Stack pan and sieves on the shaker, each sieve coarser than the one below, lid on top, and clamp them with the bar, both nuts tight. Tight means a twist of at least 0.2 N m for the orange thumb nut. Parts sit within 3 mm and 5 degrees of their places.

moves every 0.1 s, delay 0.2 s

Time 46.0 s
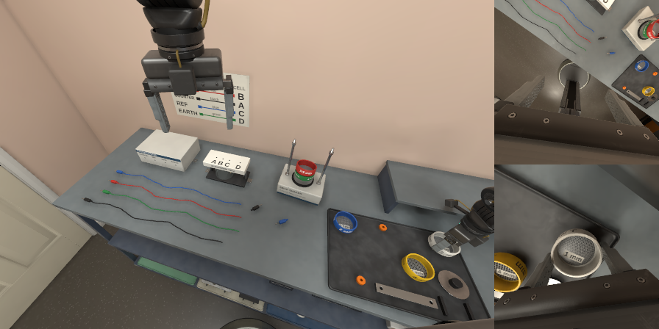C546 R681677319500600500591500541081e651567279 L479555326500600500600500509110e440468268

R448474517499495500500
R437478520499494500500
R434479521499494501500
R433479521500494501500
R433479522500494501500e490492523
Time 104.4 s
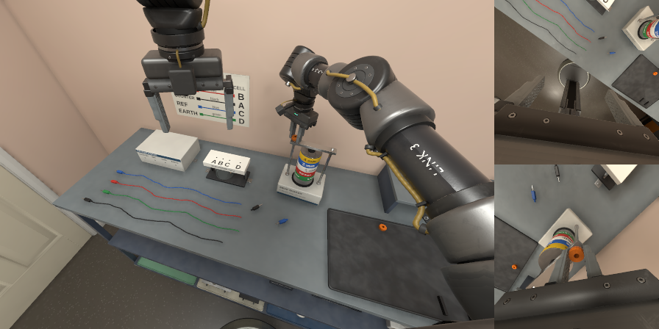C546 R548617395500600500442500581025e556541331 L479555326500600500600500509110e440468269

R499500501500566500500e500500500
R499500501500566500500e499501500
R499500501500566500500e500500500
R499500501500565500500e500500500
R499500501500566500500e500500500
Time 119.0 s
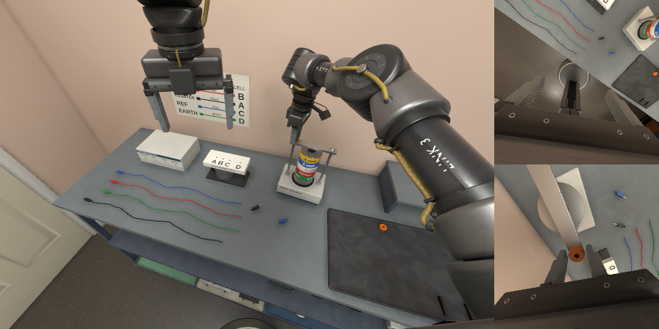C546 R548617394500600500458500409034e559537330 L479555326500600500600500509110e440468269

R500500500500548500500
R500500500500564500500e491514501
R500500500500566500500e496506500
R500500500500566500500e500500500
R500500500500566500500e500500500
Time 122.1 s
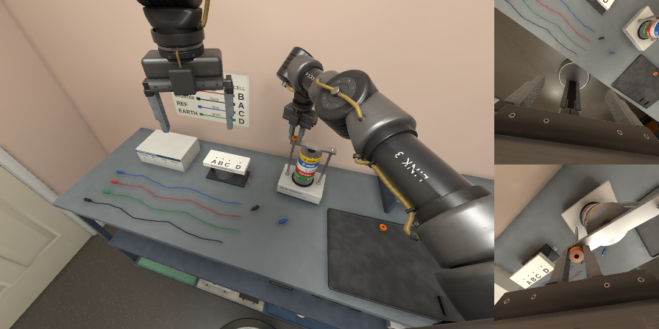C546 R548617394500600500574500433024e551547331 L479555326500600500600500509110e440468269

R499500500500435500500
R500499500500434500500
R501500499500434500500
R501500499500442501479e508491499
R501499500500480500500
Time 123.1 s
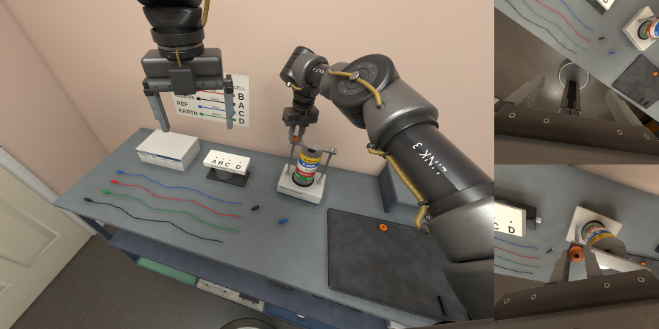C546 R548617394500600500599500510025e557540331 L479555326500600500600500509110e440468269

R500500499500553500500
R500500499500549500500
R500500500500533500500
R500500500500515500500
hold
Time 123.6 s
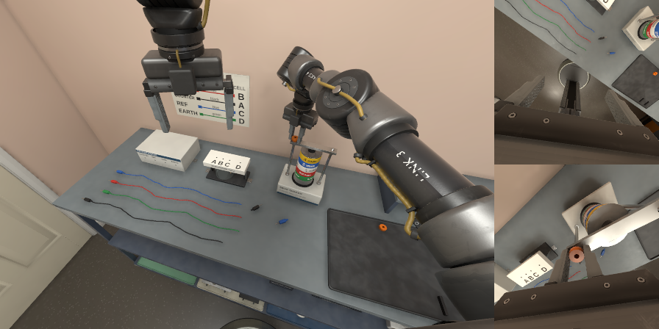C546 R549617394500600500572500431025e551546330 L479555326500600500600500509110e440468269

hold
hold
R500500500500475500510
R500500500500450500500
R500500500500435500500
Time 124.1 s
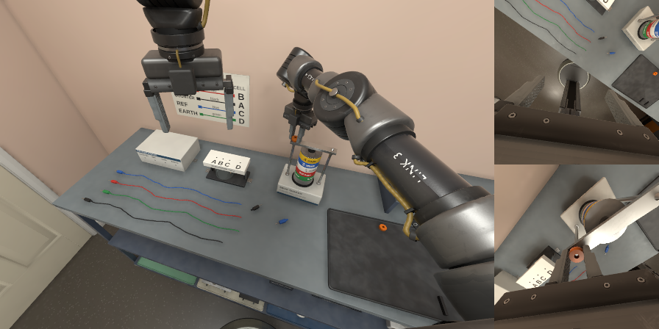C546 R549617394500600500569500427025e551547330 L479555326500600500600500509110e440468269

R500500500500435500500
R500499500500435500500
R500499499500442500479e508489499
R500499499500478500500
R500500500500519500500
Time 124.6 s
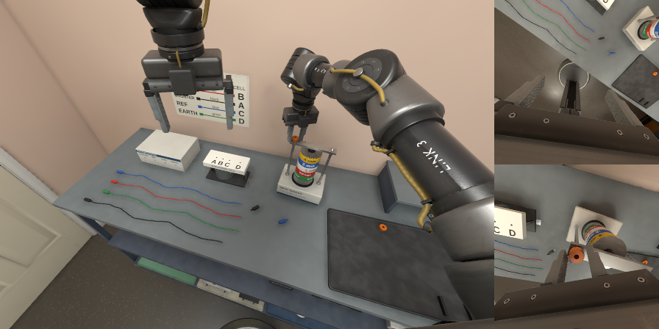C546 R548618394500600500597500526035e558539330 L479555326500600500600500509110e440468269

R499500500500543500500
R500500501500550500500e491511501
R500500500500551500500e493508500
R500500500500551500500e494507501
R500500499500550500500
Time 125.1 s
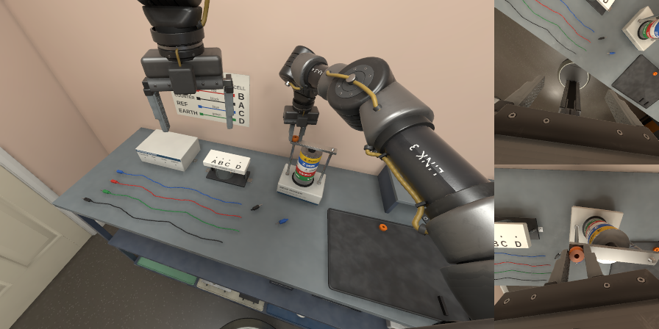C546 R549617394500600500599500486026e556542331 L479555326500600500600500509110e440468268

R500500499500547500500
R499500499500531500500
R500501500500514500500
hold
hold
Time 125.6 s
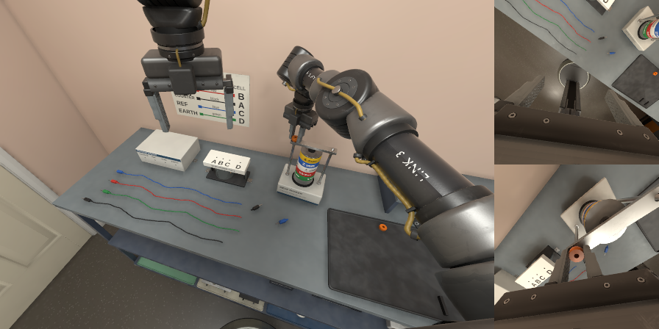C546 R549617394500600500567500426025e551546331 L479555326500600500600500509110e440468269

hold
R500501500500475500510
R500501500500451500500
R500501500500436500500
R500500501500442500490
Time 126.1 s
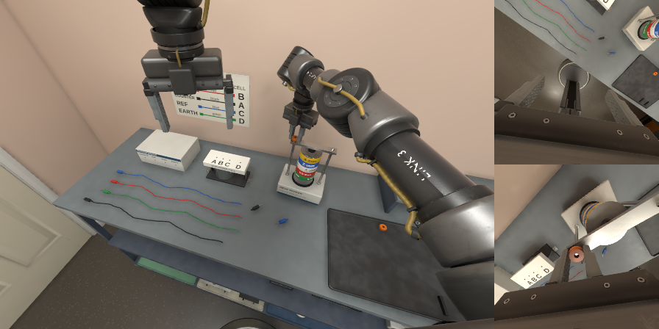C546 R549617394500600500580500440024e552546331 L479555326500600500600500509110e440468269

R501499500500483500479
R500499500500530500500e492508499
R499499500500559500500
R500500500500561500500
R499500500500541500500
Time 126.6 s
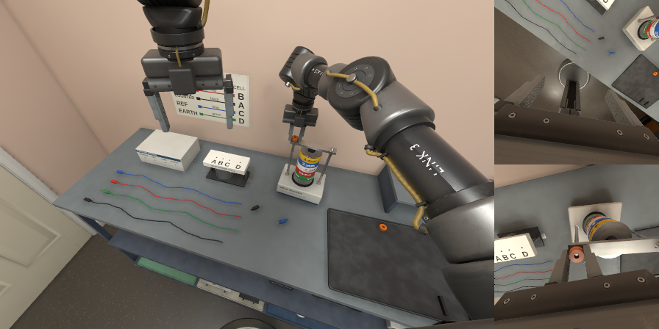C546 R548617394500600500594500465025e556541331 L479555326500600500600500509110e440468269

R499500499500519500500
hold
hold
hold
R499500499500500500515
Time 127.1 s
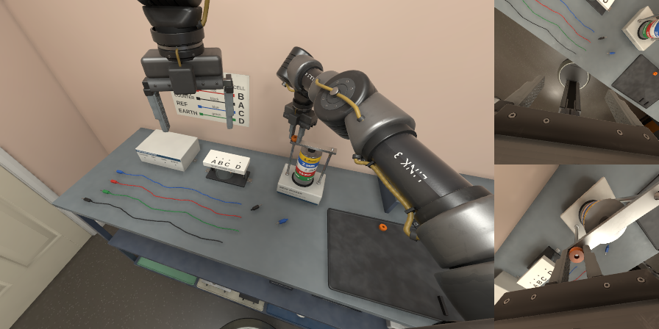C546 R548617394500600500567500426025e551547330 L479555326500600500600500509110e440468268

R499499499500499500500
R499497500500495500500
R500492500500488500500
R500485499500476500500e514477501
R499481495500466500500e523466499
R496482486500463500500e535461498
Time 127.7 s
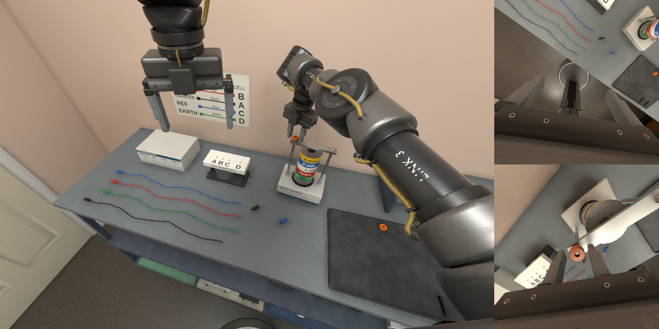C546 R548616394500600500572500431040e551545330 L479555326500600500600500509110e440468269

R491487474500463500500e542463496
R489492464500462500500e550467493
R491498456500460500500e550473491
R507507456499457501500e552484491
R528516462499454501500e555494490
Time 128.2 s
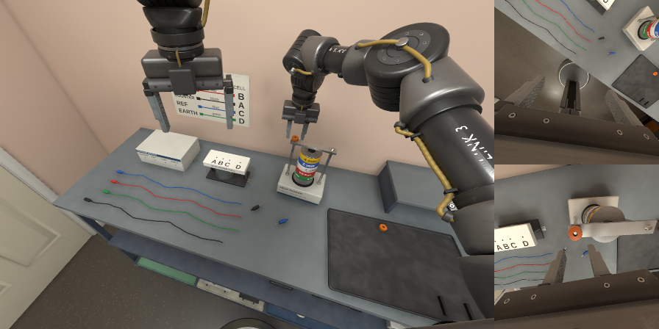C546 R545609386501600500599499484040e569528329 L479555326500600500600500509110e440468269

R547525468499451500500
R558530472499450500500
R561531473499450500500e558514484
R561530474499451500500e558520481
R561530473499450500500e557525478
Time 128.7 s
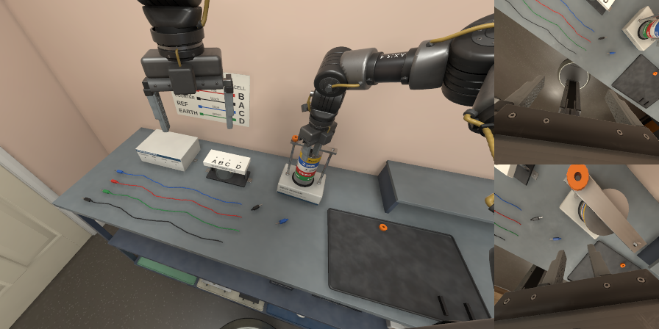C546 R557616369501600501585499552040e596525323 L479555326500600500600500509110e440468269

R560530474499451500500e553525475
R560530474500450500500e550525472
R560530474500450500500e547526469
R561530474500449500500e543524467
R560530474500450500500e540525465
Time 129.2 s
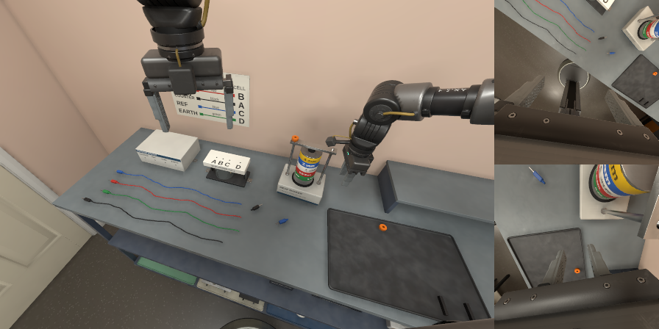C546 R589633356500600500509500600040e623536312 L479555326500600500600500509110e440468269

R560530475500450500500e535526465
R560531475500450500500e530523466
R555536477500454500500e524524469 Le500501499
R550542479501458500500
R536548485501470500500
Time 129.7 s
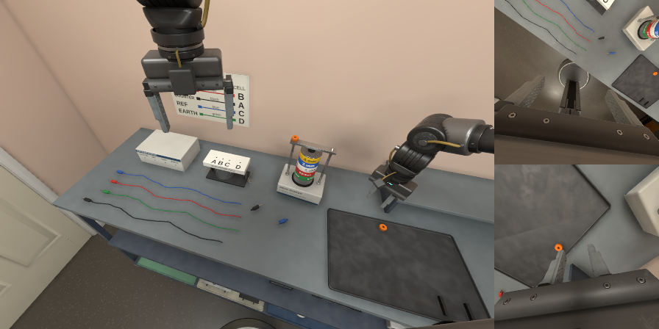C546 R616646344500600500437500578040e642548295 L479555326500600500600500509110e440468269

R521548491501481499500e500526498
R508539496e496523504
R502527499500497500500e496519503
R499513501e497510503
R499505500e499504500
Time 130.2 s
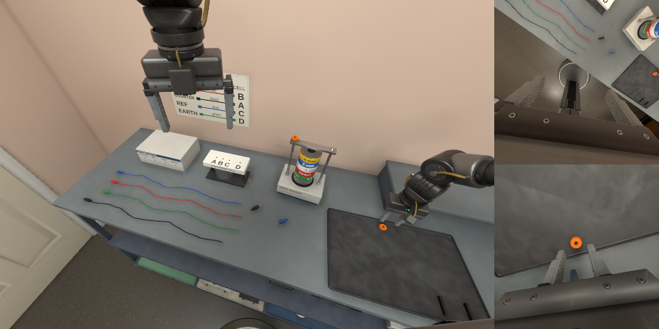C546 R636670336500600500406500534040e645560290 L479555326500600500600500509110e440468269

Re500500500
hold
hold
R500504501
R500509501
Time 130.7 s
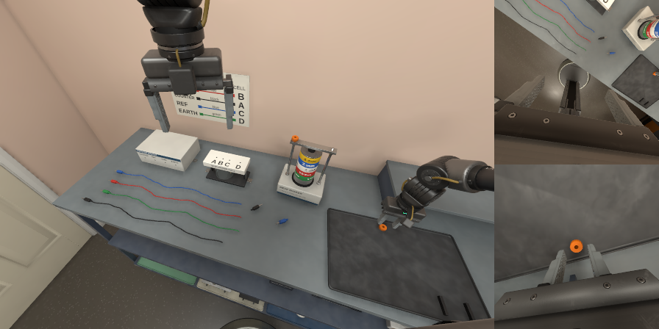C546 R636673336500600500406500534040e645563291 L479555326500600500600500509110e440468269

R500516500
R500520500
R499518500
R499513500500500500474
R500506500
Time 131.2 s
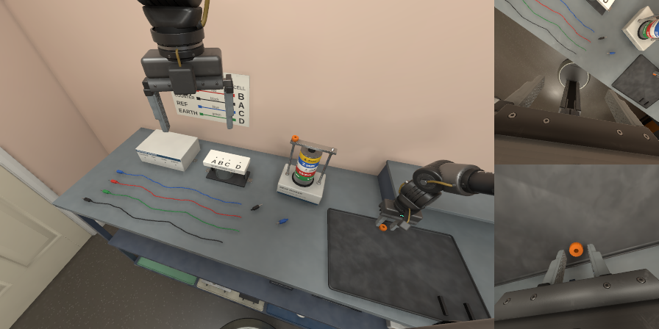C546 R636679336500600500406500534040e643566292 L479555326500600500600500509110e440468269

hold
R500500500
R500499500
R500494500
R499485500500499500500
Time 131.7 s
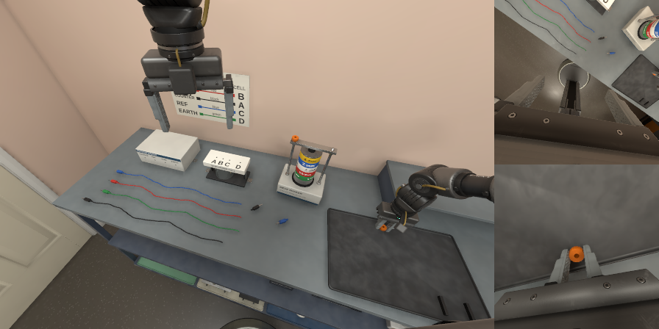C546 R636682336500600500406500534025e642568293 L479555326500600500600500509110e440468269

R496472503500496500500
R492460506500490500500
R484453513500480500500e501472503
R477452519500472500500
R473454523500467500500
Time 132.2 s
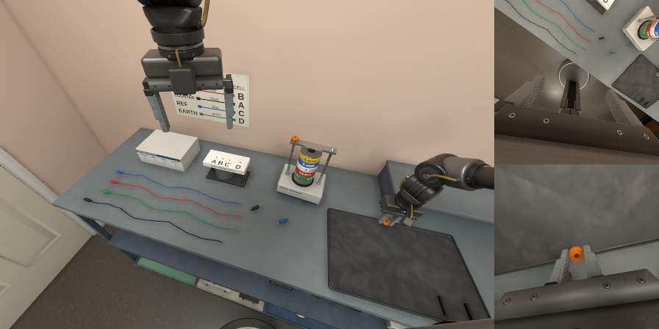C546 R634670338500600500403500525025e644563291 L479555326500600500600500509110e440468269

R471454525499465500500
R471454525499464499500
R471454524500465499500
R472454523500465500500
R472454524500465500500e478470519
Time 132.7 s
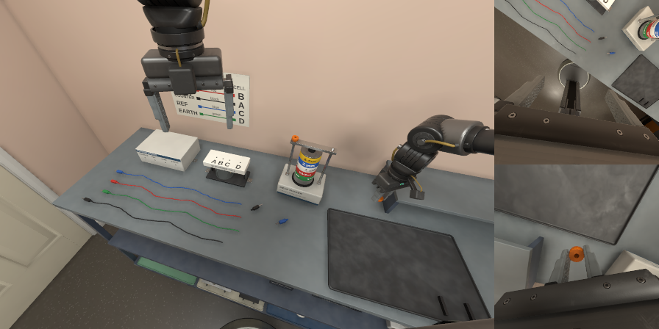C546 R620647349500600500405500468025e640550298 L479555326500600500600500509110e440468268

R472454524499465500500e475470520
R471455524500465500500e473469519
R471456524500466500500
R470457526500465500500
R467462529499463500500
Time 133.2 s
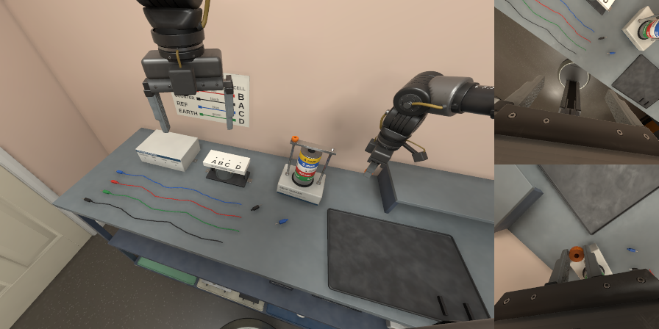C546 R607625361500600500440500420025e629536307 L479555326500600500600500509110e440468269

R463471532500461500500
R461484533500462500500
R463495531500467500500
R472502524500476500500
R482503516501485500500
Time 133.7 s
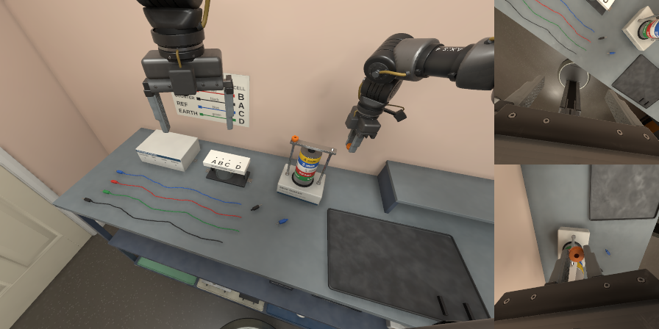C546 R591611375500600500493500400025e609525318 L479555326500600500600500509110e440468269

R493502507501493500500
hold
R501500499
hold
R499500500
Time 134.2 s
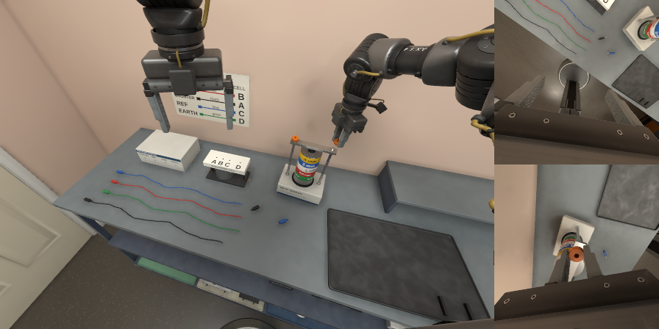C546 R583611382500600500518500402025e598526323 L479555326500600500600500509110e440468269

R498501500500495500500
R496504499500486500500
R495507498500480500500
R494509497500477500500
R496509498500481500500
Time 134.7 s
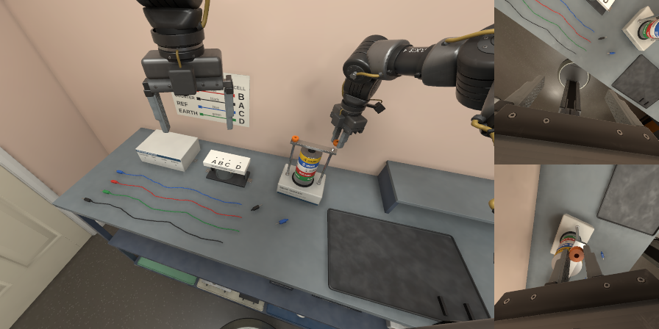C546 R582612381500600500529500404025e598526323 L479555326500600500600500509110e440468269

R498508499
R499506500500510501500
R499502500500534500500
R500501499500553500500
R500501499500561500500
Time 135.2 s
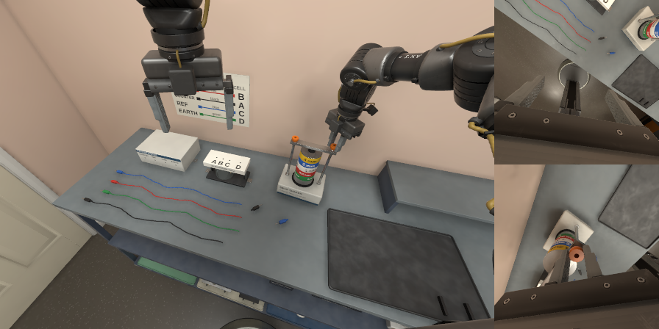C546 R581616381500600500544500410025e598527323 L479555326500600500600500509110e440468269

R499501499500562500500
R499501499500562500500
R499501499500562501500e501504501
R499501499500562500500
R499501499500562500500e500500500
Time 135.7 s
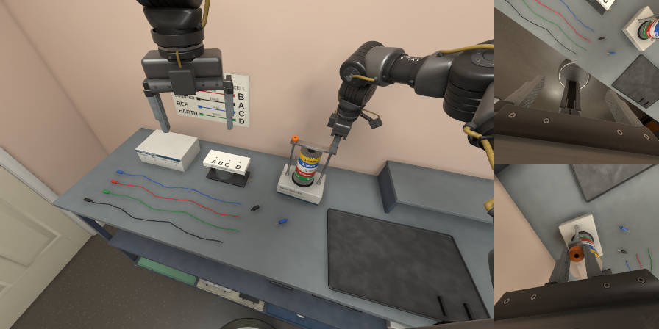C546 R581616381500600500442500418025e599532324 L479555326500600500600500509110e440468269

R499501499500562500500e499498500
R499501500500562500500
R499501500500562500500e499502501
R499501500500562500500e500500500
R499501500500561500500
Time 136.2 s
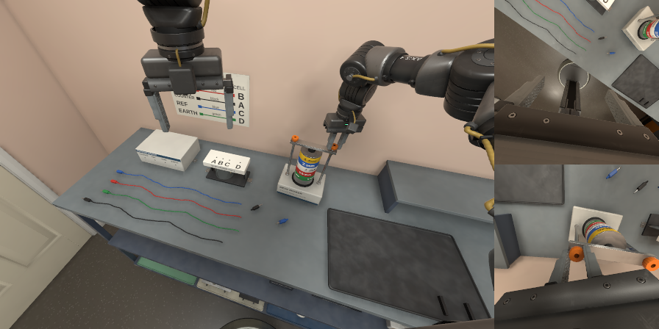C546 R581616381500600500401500510025e599532324 L479555326500600500600500509110e440468269

R499501500500561500500e499501501
R499501500500562500500e499498500
R499501500500562500500
R499501500500561500500e499501501
R499501500500561500500e498499501
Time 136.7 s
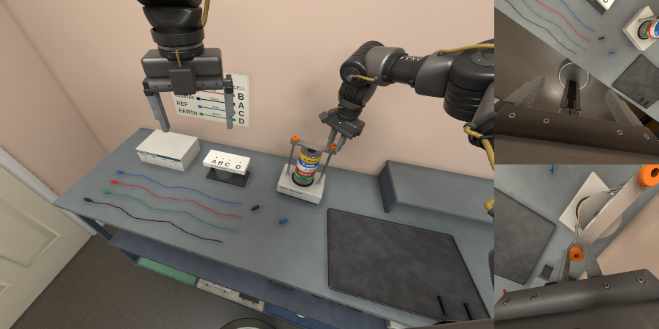C546 R581616381500600500459500591025e599532324 L479555326500600500600500509110e440468269

R499501500500561500500
R499501501500561500500e499502501
R499501501500562500500e499499500
R499501500500562500500e499498500
R500501500500562500500e499500501
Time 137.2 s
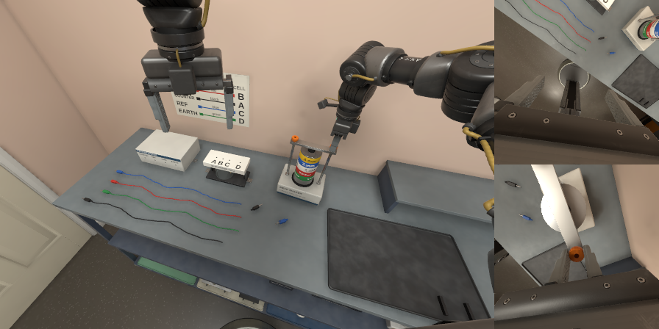C546 R581616381500600500558500582025e599533324 L479555326500600500600500509110e440468269

R500501500500561500500
R500501500500561500500e500500500
R500501500500562500500
R500501500500561500500
R500501500500549500500
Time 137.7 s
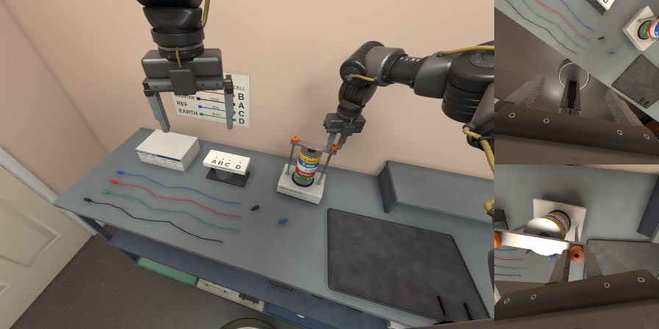C546 R581616381500600500600500490025e599532324 L479555326500600500600500509110e440468269

R500501500500527500500
R500501500500509500500
hold
hold
R500501500500475500510
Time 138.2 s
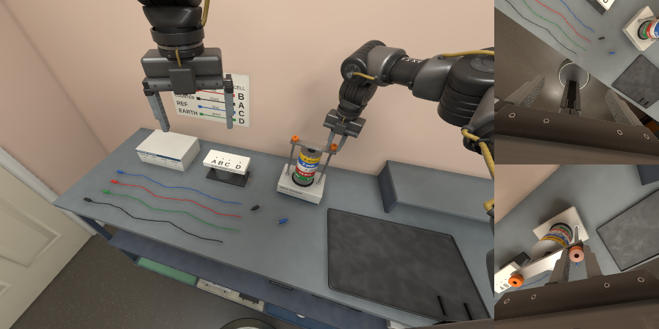C546 R581616381500600500580500440025e600535325 L479555326500600500600500509110e440468269

R500501500500450500509e497489499
R500501500500434500500
R500499500500433500500
R499499500500434500500
R500499500500435500500
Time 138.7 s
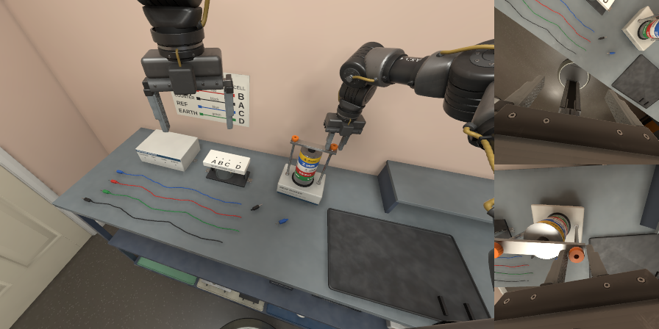C546 R581617381500600500600500500034e599532324 L479555326500600500600500509110e440468269

R501499500500435500500
R501500500500435500500e499498500
R500499500500434500500e501501500
R500500500500434500500e501502500
R500500500500435500500
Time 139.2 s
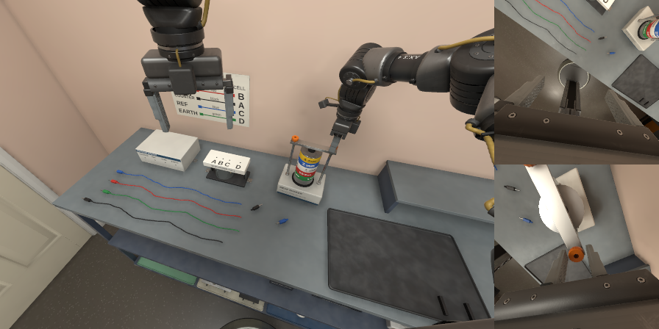C546 R581616381500600500543500590034e597528324 L479555326500600500600500509110e440468269

R500500500500435500500e500500500
R499499499500435500500e501501500
R499500499500434500500e502503500
R500500500500434500500
R500500501500434500500e500500500
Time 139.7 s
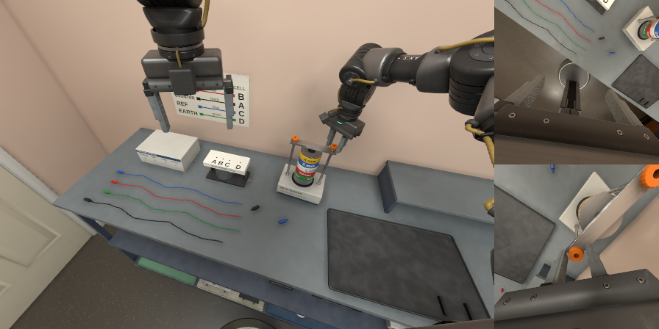C546 R581616381500600500438500579034e598528324 L479555326500600500600500509110e440468269

R500499500500434500500e501501500
R500500499500434501500e502504501
R500500500500435501500
R500500500500435500500e499499500
R500499500500435500500e499500500
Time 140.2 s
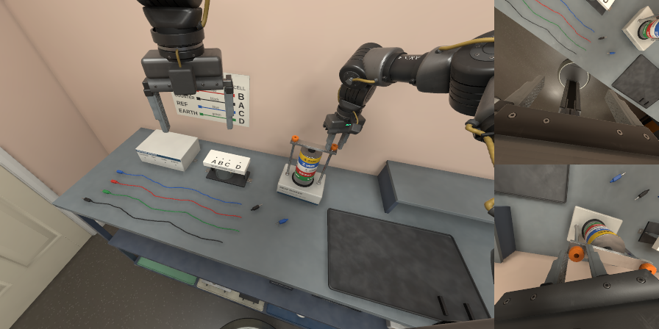C546 R581616381500600500401500489034e598529324 L479555326500600500600500509110e440468269

R500500500500434500480e500501500
R500500500500435500500e500500500
R500500499500443500500
R500500500500484500500
R501500500500530500500
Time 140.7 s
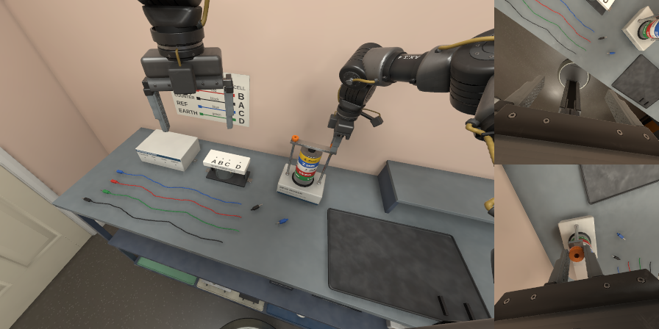C546 R581616381500600500476500403025e598528324 L479555326500600500600500509110e440468269

R500500500500559500500
R500500500500566500500
R500500500500566500500
R500500500500566500500e501504501
R500500500500566499500e499499500
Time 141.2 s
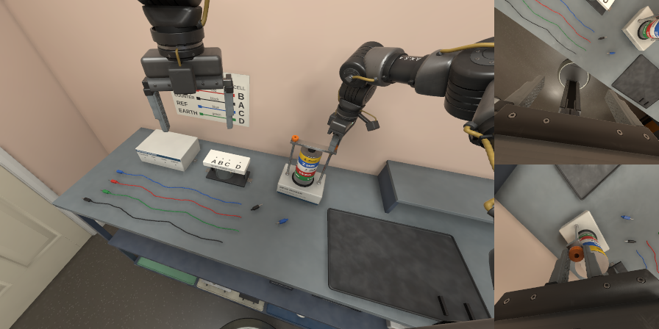C546 R581616381500600500425500434025e599531324 L479555326500600500600500509110e440468268

R500500500500565499500e499499500
R500500500500566500500e499498500
R500500500500566500500
R500500500500565499500e499500500
R500500500500566500500e500499500
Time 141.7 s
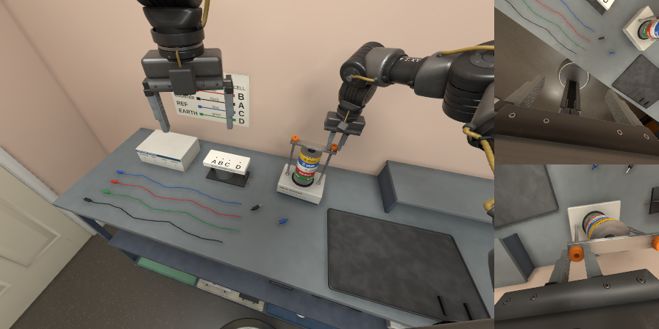C546 R581616381500600500408500539025e599532324 L479555326500600500600500509110e440468269

R500500500500566500500e499497500
R500500500500566500500e499500501
R499500500500565500500e498499501
R499500500500565500500e498499501
R499500500500565500500
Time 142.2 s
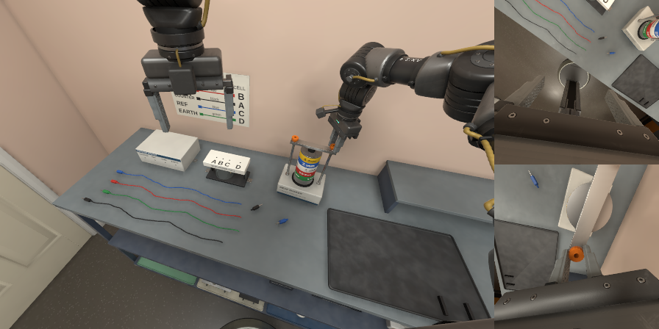C546 R581617381500600500484500599025e599532324 L479555326500600500600500509110e440468269

R499500500500566500500e499501501
R500500501500566500500e498500501
R500500501500566500500e498500501
R500500501500566500500e498500501
R500500501500566500510
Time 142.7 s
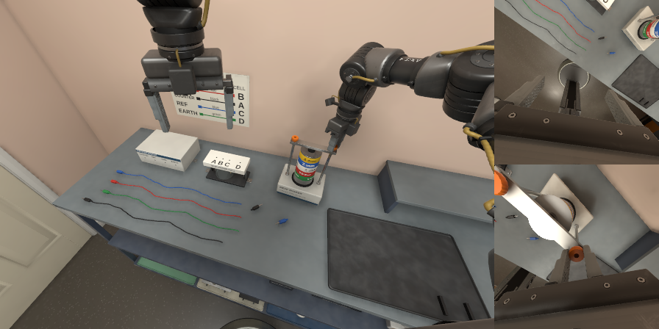C546 R581617381500600500587500548025e599532324 L479555326500600500600500509110e440468269

R500500501500566500509e500501500
R500500501500562500500
R500500501500541500500
R500500500500518500500
hold
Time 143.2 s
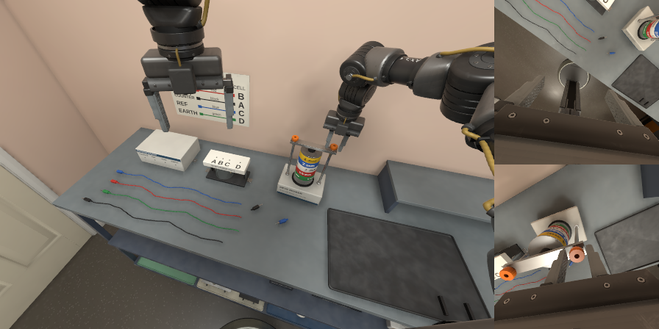C546 R581616381500600500584500446034e599533324 L479555326500600500600500509110e440468269

hold
hold
hold
R499500500500475500500
R500500500500450500500e497489499
R500499500500435500500
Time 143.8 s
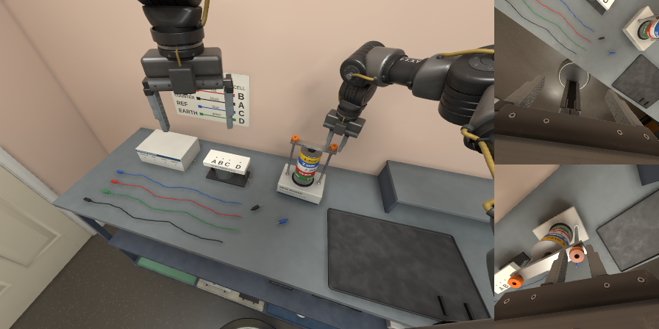C546 R581616381500600500580500440034e599534325 L479555326500600500600500509110e440468269

R500499499500435500500
R500500499500434500500
R500500500500435500500
R500500500500435500500e499498500
R500499500500434500500e501501500
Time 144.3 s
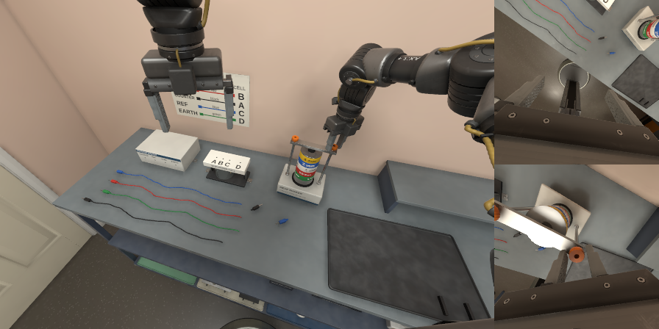C546 R581617381500600500594500533034e598529324 L479555326500600500600500509110e440468269

R500500500500435500500
R500500500500434500500e499498500
R500499499500434500500e501501500
R500499499500434500500e502503500
R500500500500434500500
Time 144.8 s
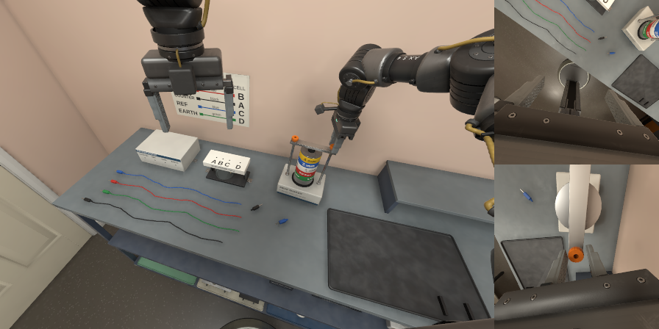C546 R581617381500600500501500600034e597528324 L479555326500600500600500509110e440468269

R500500500500435500500e498499501
R500500500500434500500e500502501
R500500500500435500500e501504501
R500500500500434500500
R500499500500435500500e499498500
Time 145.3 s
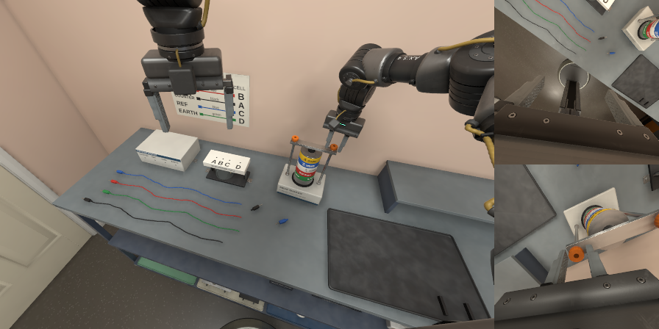C546 R581617381500600500416500554034e598529324 L479555326500600500600500509110e440468269

R500499499500434500500e500499500
R500500500500434501500e502503500
R500500500500435501500e501502500
R500500500500435500480e500500500
R500500500500435500500e499499500
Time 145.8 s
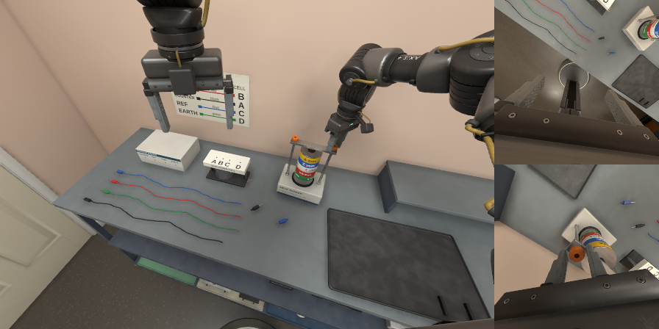C546 R581617381500600500415500447034e598528324 L479555326500600500600500509110e440468269

R499500500500442500500e500500500
R499499500500484500500
R500499499500530500500
R501500500500558500500
R501501500500564500500
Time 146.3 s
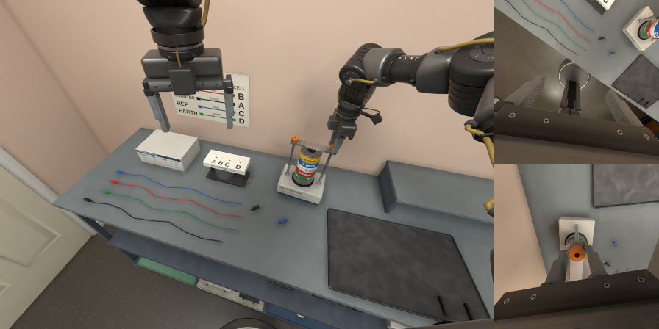C546 R581616381500600500480500402034e598529324 L479555326500600500600500509110e440468269

R500501500500566500500e501505501
R500501500500566500500
R500501500500566500500e499500501
R500501500500566500500e498498501
R500501500500566500500e499498500
